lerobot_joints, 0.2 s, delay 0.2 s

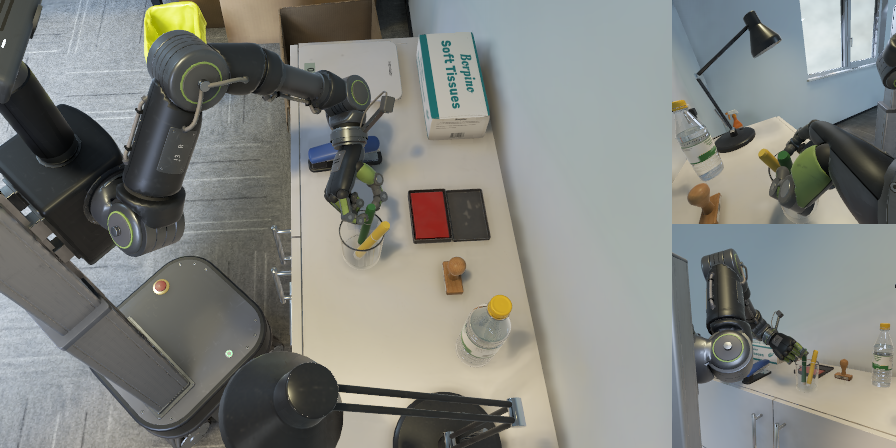R joints 145 -6 -16 101 141 87 19, 346 -386 912, -4 -81 -58, -100 -1 8, 11, tips 18 31 96, 22 66 97, 7 50 63, -12 47 57, -26 45 52. Torso joints 624. Camera -38 -692 1793, 33 34 -88, 68 -74 -3
{"j1.pos": 145.0, "j2.pos": -6.4, "j3.pos": -16.5, "j4.pos": 101.4, "j5.pos": 140.7, "j6.pos": 87.2, "j7.pos": 18.9, "grip.pos": 13, "thumb_x.pos": 18.1, "thumb_y.pos": 31.3, "thumb_z.pos": 96.4, "index_x.pos": 21.6, "index_y.pos": 66.1, "index_z.pos": 96.9, "middle_x.pos": 6.6, "middle_y.pos": 50.1, "middle_z.pos": 63.3, "ring_x.pos": -12.4, "ring_y.pos": 47.3, "ring_z.pos": 57.3, "little_x.pos": -25.6, "little_y.pos": 44.7, "little_z.pos": 52.5, "t1.pos": 623.9}

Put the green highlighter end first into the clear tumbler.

{"j1.pos": 151.0, "j2.pos": -7.0, "j3.pos": -17.0, "j4.pos": 100.5, "j5.pos": 139.3, "j6.pos": 91.7, "j7.pos": 13.9, "grip.pos": 31, "thumb_x.pos": 18.1, "thumb_y.pos": 21.3, "thumb_z.pos": 97.4, "index_x.pos": 19.6, "index_y.pos": 78.1, "index_z.pos": 97.9, "middle_x.pos": 6.6, "middle_y.pos": 49.9, "middle_z.pos": 69.6, "ring_x.pos": -12.4, "ring_y.pos": 46.3, "ring_z.pos": 62.6, "little_x.pos": -25.6, "little_y.pos": 43.7, "little_z.pos": 56.6, "t1.pos": 623.9}
